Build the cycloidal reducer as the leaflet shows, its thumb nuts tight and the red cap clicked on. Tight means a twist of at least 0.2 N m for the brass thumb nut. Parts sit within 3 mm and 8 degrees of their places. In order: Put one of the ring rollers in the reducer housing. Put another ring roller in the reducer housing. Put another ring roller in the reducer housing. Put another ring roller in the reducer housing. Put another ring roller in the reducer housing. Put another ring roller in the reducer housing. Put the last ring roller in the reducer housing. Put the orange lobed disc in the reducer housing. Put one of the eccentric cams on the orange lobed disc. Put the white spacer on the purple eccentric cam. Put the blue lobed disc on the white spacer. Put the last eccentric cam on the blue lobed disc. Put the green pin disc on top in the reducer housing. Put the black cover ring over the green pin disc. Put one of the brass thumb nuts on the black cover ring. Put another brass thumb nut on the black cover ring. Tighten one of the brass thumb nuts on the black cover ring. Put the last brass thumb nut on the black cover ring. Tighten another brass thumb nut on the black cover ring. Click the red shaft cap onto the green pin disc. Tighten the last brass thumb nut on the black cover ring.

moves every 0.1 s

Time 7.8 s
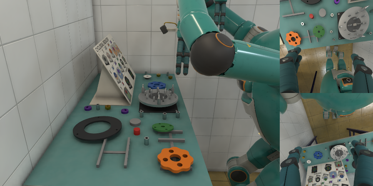C523 R581529495499600500477500403126t500425646i512574647m488574647e583507560 L535555435500600500522500598126t500575645i512426647m488426647e537531369

hold
R501497500 L500496500
R502489500500500501500e504489500 L501488500500500501500e503489500
R502480499e506479499 L502479500e505479499
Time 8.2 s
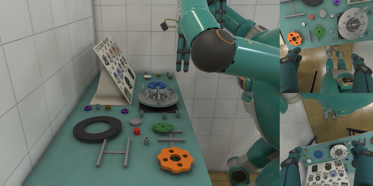C523 R581526495498600500477500403126t500425646i512574647m488574647e583506560 L535551435499600500522500598126t500575645i512426647m488426647e537529369

R503474499500500501500e508474499 L502473500e507474499
R502472499e508474497 L501472500500500501500e507475501
R501475500500500501500e508476498 L500475500e507477500
R500478500e509477499 L500477500e508478500
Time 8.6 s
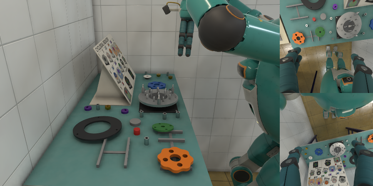C523 R582514495497600500477499403126t500425646i512574647m488574647e587494559 L536539435498600500522500598126t500575645i512426647m488426647e541517369

R499480500e510479499 L500480500e509479500
R498485501500500499500e510483500 L499487500500500499500e510483499
R496494501500500498500e510489502 L498497500500500498500e509489498
R495502501 L497503500
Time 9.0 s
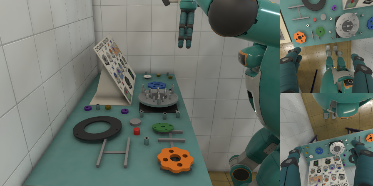C523 R581509495499600500477500403126t500425646i512574647m488574647e592486559 L536534435499600500522500598126t500575645i512426647m488426647e545509369

R497504501500500499500 L498505500
L499501501500500500500
hold
hold
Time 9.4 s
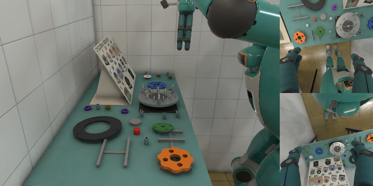C523 R580509495500600500478500403126t500425646i512574647m488574647e591487560 L535535435500600500522500598126t500575645i512426647m488426647e545510369

B501501500
B504505502
B509511504
B514518505
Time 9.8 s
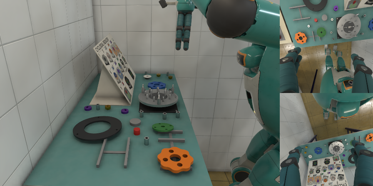C523 R577509493499600500478500402126t500425646i512574647m488574647e589487558 L532535432499600500521500598126t500575645i512426647m488426647e543510366

L498500497 B519524506
B522528508
B525531509
B527533510
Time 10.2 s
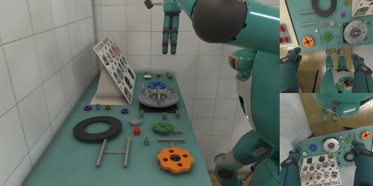C523 R563509480499600500481500402126t500425646i512574647m488574647e574487547 L520535418500600500519500598126t500575645i512426647m488426647e533510354

B528535510
B527535510
B526533510
B525530510
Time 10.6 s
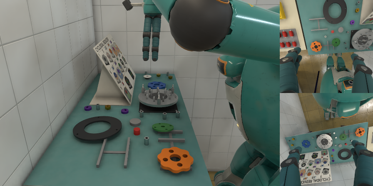C523 R547509465499600500484500401126t500425646i512574647m488574647e556487532 L506535402500600500516500599126t500575645i512426647m488426647e521510339

B522527508
B518523506
B514517505
L502499501 B509511504
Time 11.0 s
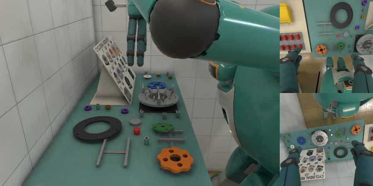C523 R537509456500600500486500401126t500425646i512574647m488574647e544487522 L497535392500600500514500599126t500575645i512426647m488426647e513510328

hold
hold
hold
hold
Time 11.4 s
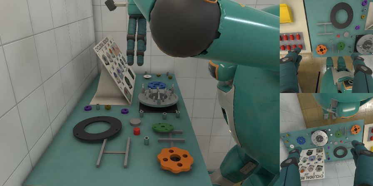C523 R538509456499600500486500401126t500425646i512574647m488574647e543487521 L498535392500600500514500599126t500575645i512426647m488426647e513510327

hold
R495510504500502500500t500502500i500498500m500498500e507500509
R492520512500505500500t500511500i500489500m500489500e514502519
R488531521499507501500t500512500i500488500m500488500e521505527
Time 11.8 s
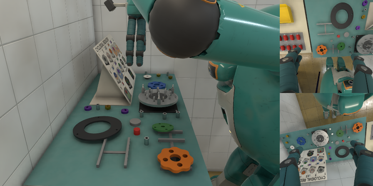C523 R535515459499600500481500402119t500431646i512567647m488567647e546487525 L497535392500600500514500599126t500575645i512426647m488426647e513510327

R485540526499509501500t500511500i500489500m500489500e526508532
R484544528499510501500t500508499i500490499m500490499e524514530
R484546529499511501500t500506500i500489500m500489500e519521527
R484547529499511501500t500505500i500489500m500489500e517523524
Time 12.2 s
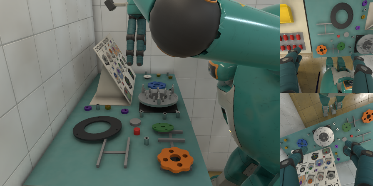C523 R528535472498600499466498406095t500442646i512554647m488554647e556494538 L497535392500600500514500599126t500575645i512426647m488426647e513510327

R483546529499511501500t500506500i500488500m500488500
R482545529499511501500t500507500i500489500m500489500
R482545528499511501500t500508500i500489500m500489500
R483545528499510501500t500508500i500488500m500488500
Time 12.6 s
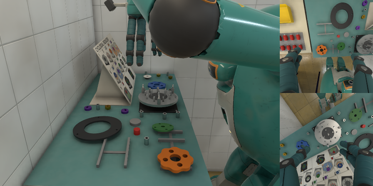C523 R520556484497600497451496413075t500449646i512541647m488541647e562504547 L497535392500600500514500599126t500575645i512426647m488426647e512510327

R483545529499510501500t500509500i500488500m500488500
R483546529499511501500t500509500i500488500m500488500
R483547527499511501500t500509500i500488500m500488500
R483547528499511501500t500510500i500488500m500488500
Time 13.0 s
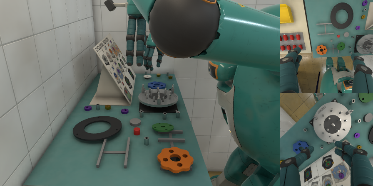C523 R512576497496600496437494422051t500460646i512528647m488528647e567512551 L497535392500600500514500599126t500575645i512426647m488426647e512510327

R483547530500511501500t500512500i500494500m500494500
R484545529500510501500t500512500i500494500m500494500
R485542525499509501500t500513500i500496500m500496500
R487536519499508501500t500503499i500497499m500497499
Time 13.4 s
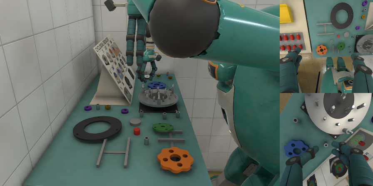C523 R505596509495600496426493433030t500474646i512521647m488521647e568520553 L497535392500600500514500599126t500575645i512426647m488426647e512510327

R491529513500506501500t500512496i500489497m500489497
R496519507t500503500i500499500m500499500
R499511502t500511497i500493498m500493498
R500505500t500499501i500504501m500504501
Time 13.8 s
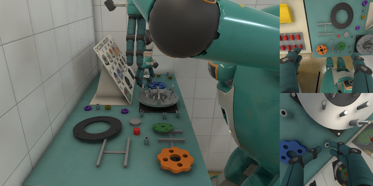C523 R504603511494600496424493436017t500481644i512515645m488515645e567524553 L497535392500600500514500599126t500575645i512426647m488426647e512510327

Rt500500501
hold
hold
hold
R500507499
